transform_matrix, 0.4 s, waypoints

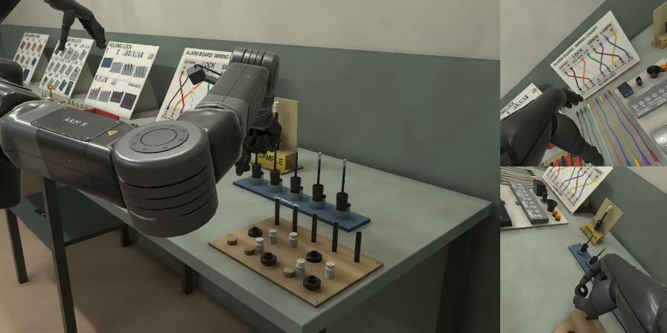R 443 -303 915, -10 15 -98, 85 53 -1, 10, tips 15 28 124, 15 63 125, 7 44 65, -10 41 57, -21 40 52. L 438 361 1105, 0 0 -100, -100 0 0, 96, tips 15 12 123, 21 -106 124, 4 -106 125, -13 -107 122, -28 -104 102. Base. Camera -113 -926 1197, 64 70 -32, 74 -68 0
right matrix: -0.517 0.851 -0.096 0.443 0.838 0.525 0.146 -0.303 0.175 -0.005 -0.985 0.915; gripper: 0.010; thumb: 0.015 0.028 0.124; index: 0.015 0.063 0.125; middle: 0.007 0.044 0.065; ring: -0.010 0.041 0.057; little: -0.021 0.040 0.052
left matrix: 0.000 -1.000 -0.001 0.438 -1.000 0.000 0.002 0.361 -0.002 0.001 -1.000 1.105; gripper: 0.096; thumb: 0.015 0.012 0.123; index: 0.021 -0.106 0.124; middle: 0.004 -0.106 0.125; ring: -0.013 -0.107 0.122; little: -0.028 -0.104 0.102
base: 0.000 0.000 0.000

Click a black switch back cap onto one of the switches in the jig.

right matrix: -0.517 0.851 -0.092 0.502 0.839 0.525 0.144 -0.256 0.171 -0.003 -0.985 0.943; gripper: 0.000; thumb: 0.016 0.040 0.121; index: 0.017 0.051 0.122; middle: 0.007 0.045 0.063; ring: -0.010 0.042 0.056; little: -0.022 0.042 0.050
left matrix: 0.000 -1.000 -0.002 0.439 -1.000 0.000 0.000 0.361 0.000 0.002 -1.000 1.104
